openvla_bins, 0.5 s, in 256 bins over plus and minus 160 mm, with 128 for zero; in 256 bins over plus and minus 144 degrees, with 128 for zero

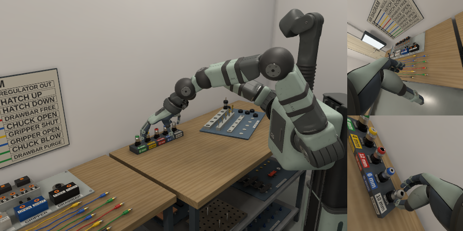R 3 38 1708, 3 94 35, -91 -11 40, 32, tips 13 17 104, 20 62 105, 5 62 105, -8 34 55. L -54 76 1016, 3 94 35, 100 -3 -1, 81, tips 13 10 103, 18 -89 104, 3 -89 105, -11 -90 102. Base. Camera 1579, -3 -94 -35

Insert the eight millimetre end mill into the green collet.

127 87 113 128 128 128 101 128 128 128 128 128 128 128 128 128 128 128 128 128 128 128 128 128 128 255 128 128 128 128 128 128 128 128 128 128 128 128 128 128 128
